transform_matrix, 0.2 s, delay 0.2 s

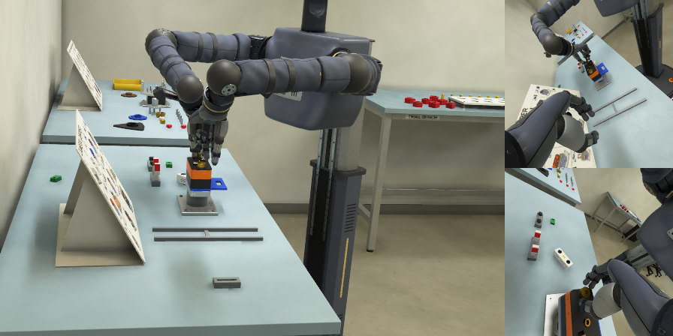R 394 -50 996, 0 -1 -100, -86 -51 1, 25, tips 15 27 124, 24 67 125, 7 67 125, -10 40 66, -21 39 59. L 582 291 1088, 0 0 -100, 34 94 0, 26, tips 14 -26 124, 24 -67 125, 6 -67 125, -10 -40 66, -22 -39 60. Base. Camera 1465 1550 1490, -60 -76 -27, -79 60 8
right matrix: 0.508 -0.861 -0.002 0.394 -0.861 -0.508 -0.007 -0.050 0.005 0.005 -1.000 0.996; gripper: 0.025; thumb: 0.015 0.027 0.124; index: 0.024 0.067 0.125; middle: 0.007 0.067 0.125; ring: -0.010 0.040 0.066; little: -0.021 0.039 0.059
left matrix: -0.939 0.343 0.003 0.582 0.343 0.939 -0.002 0.291 -0.003 -0.001 -1.000 1.088; gripper: 0.026; thumb: 0.014 -0.026 0.124; index: 0.024 -0.067 0.125; middle: 0.006 -0.067 0.125; ring: -0.010 -0.040 0.066; little: -0.022 -0.039 0.060
base: 0.000 0.000 0.000

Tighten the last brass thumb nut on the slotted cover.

right matrix: 0.492 -0.871 -0.001 0.395 -0.871 -0.492 -0.007 -0.050 0.005 0.004 -1.000 0.996; gripper: 0.015; thumb: 0.015 0.028 0.125; index: 0.024 0.061 0.125; middle: 0.007 0.058 0.126; ring: -0.010 0.040 0.065; little: -0.022 0.039 0.059
left matrix: -0.939 0.343 0.003 0.582 0.343 0.939 -0.001 0.291 -0.003 0.000 -1.000 1.088; little: -0.021 -0.039 0.060
